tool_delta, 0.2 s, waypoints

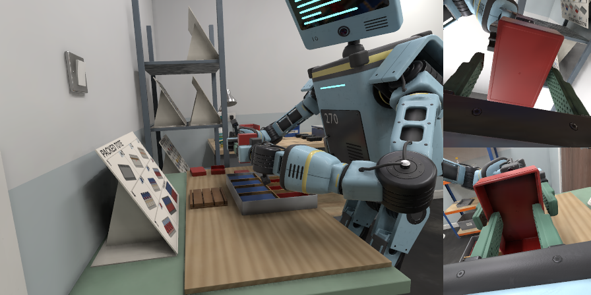R 84 155 912, 13 0 -99, -99 0 -13, 40. L 88 152 896, -13 0 99, -99 0 -13, 82. Base. Camera 344, -1 16 99, 100 5 0

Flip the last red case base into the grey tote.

R501499488501499499505 L500500494499500500500 B500500500
